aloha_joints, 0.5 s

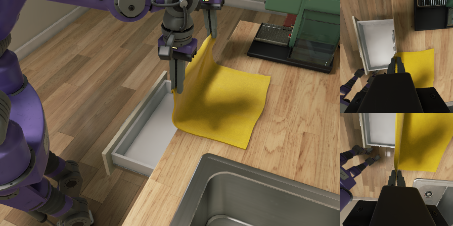R joints 8 4 102 1 85 -53, 422 -236 1030, 0 0 -100, 71 -71 0, 4. L joints -21 37 89 -9 75 67, 622 -33 1030, 20 4 -98, 70 -70 11, 5. Torso joints 319. Camera 187 -805 1532, 25 68 -69, 93 -36 -1
[-0.362, 0.638, 1.548, -0.150, 1.309, 1.176, 0.06, 0.140, 0.071, 1.787, 0.015, 1.477, -0.926, 0.05, 0.319]

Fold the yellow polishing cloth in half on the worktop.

[-0.376, 0.749, 1.598, -0.047, 1.058, 1.199, 0.00, 0.254, 0.312, 1.760, 0.023, 1.477, -1.041, 0.00, 0.319]
